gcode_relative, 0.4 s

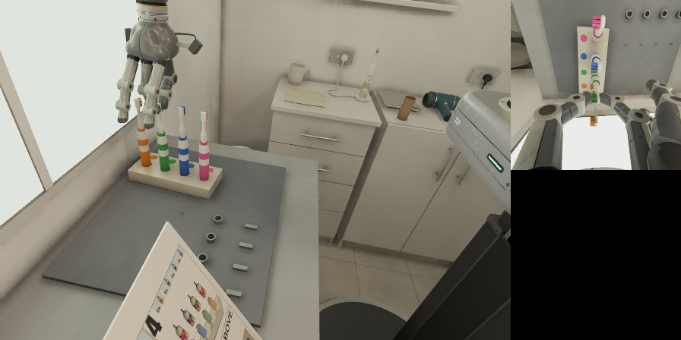R 743 -148 233, 1 5 -100, 7 100 5, 8, tips 0 -18 175, 30 94 176, 0 14 177, -30 95 176. Base. Camera 429 451 523, 9 -81 -58, -98 -18 10

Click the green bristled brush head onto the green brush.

G91 G1 X0.5 Y0.0 Z4.2 A0.0 B0.0 C0.0 S11.4
M100 (thumb) 0.0 -21.3 8.4
M100 (middle) 0.0 31.5 15.5
